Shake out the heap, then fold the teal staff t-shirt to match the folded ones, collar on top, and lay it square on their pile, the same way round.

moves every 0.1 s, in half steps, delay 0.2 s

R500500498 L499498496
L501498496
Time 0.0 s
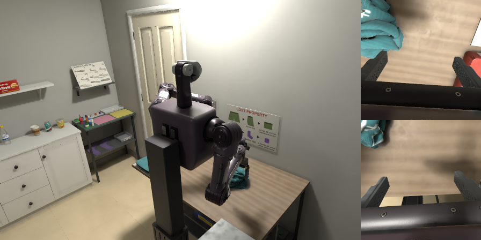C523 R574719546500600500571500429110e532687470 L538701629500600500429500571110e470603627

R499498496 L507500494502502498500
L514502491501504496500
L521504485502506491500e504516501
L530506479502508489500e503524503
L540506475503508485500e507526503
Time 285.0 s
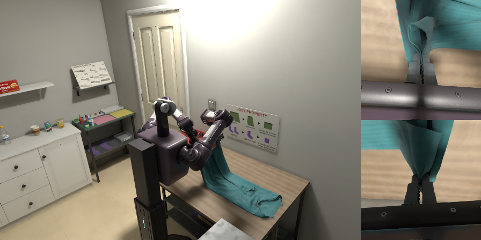C523 R560724640522598503431513571004e555633567 L521724602522598502569486429003e466636658

hold
L498500498
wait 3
B500497500
B500488500
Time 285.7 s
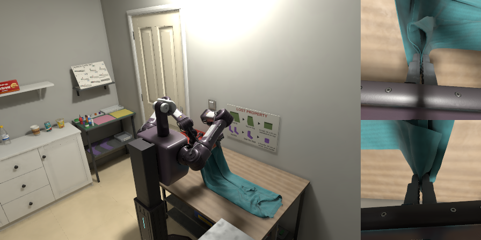C523 R560724640522598503431513571004e555633568 L521724602522598502569486429003e465636659

B500474501
B500462501
B499453500
R505498493 B499446500
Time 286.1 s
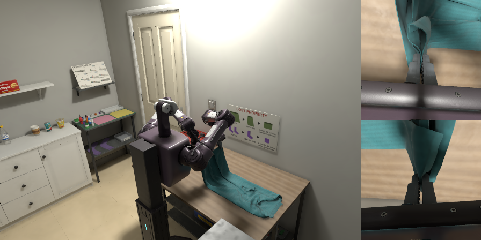C523 R566724634522598502431514571004e563633560 L527724596522598501569485429003e473636651

R498498498 B500444500
B500445500
B500450501
B500458501
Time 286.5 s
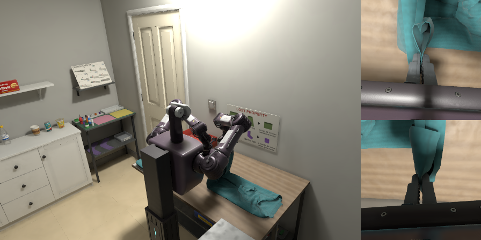C523 R584724615521598503431513571004e579634543 L545724577522598502569486429003e489636634

B500468500
B499480500
hold
hold
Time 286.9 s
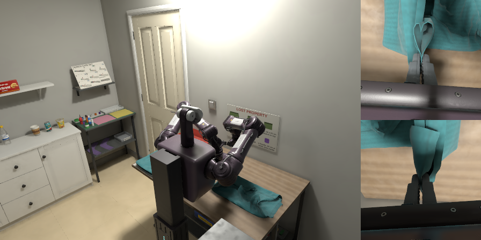C523 R595724604521598503431513571004e590634533 L556724566521598502569487429003e499636623

hold
hold
hold
hold
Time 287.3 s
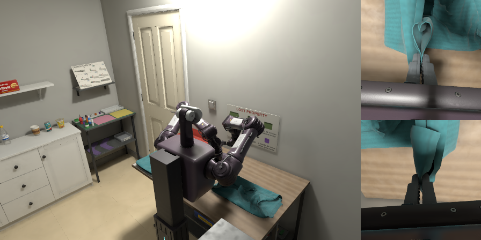C523 R593724606522598502431514571004e590634533 L554724568522598502569486429003e499636623

hold
hold
hold
hold
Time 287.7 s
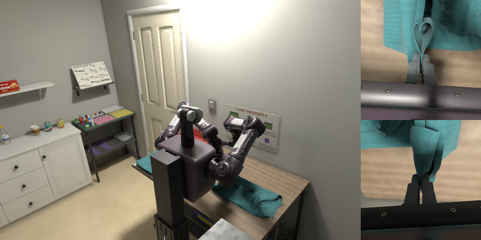C523 R594724605522598503431513571004e590634532 L555724567522598502569486429003e500636623

R505498493 L505500493
R513498483 L511500483
R525500472502500502500 L523498473502500502500
R535500462503500503500 L535498462505500503500
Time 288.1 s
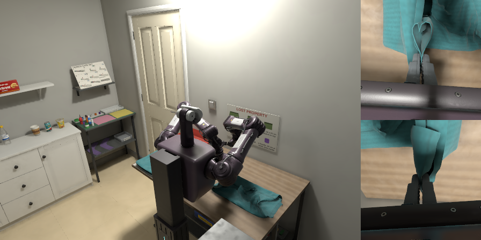C523 R595724604522598503431513571004e591633531 L556724566522598502569486429003e501636622

R543498452503500503500 L543498452505500503500e549474441
R550498446505502503500 L548498447505500503500e547470431
R550498445505502503500 L550498446e549486432
R546498447503500503500 L546498449502500502500
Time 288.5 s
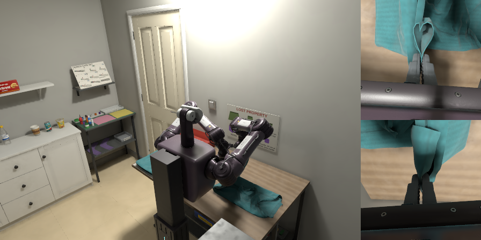C523 R605724594519598505431510571005e599633520 L566724556519598505569491429003e512632609

R541498454503500503500 L542498456503500503500
R535498462 L535498462502500502500
R525498474 L523498473502500500500
R513498485500500500500 L511498485502500500500
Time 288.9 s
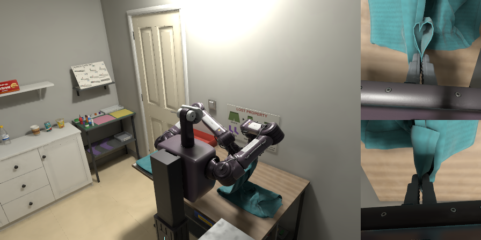C523 R615724584517598508431506572005e605633507 L576724546516598508570494428003e521632596

R503498493 L503498495
hold
hold
L498498498
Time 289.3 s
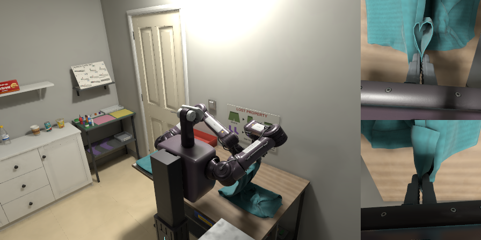C523 R617724582516598508431506572005e606633505 L578724544516598509570495428003e523632593

hold
hold
hold
hold
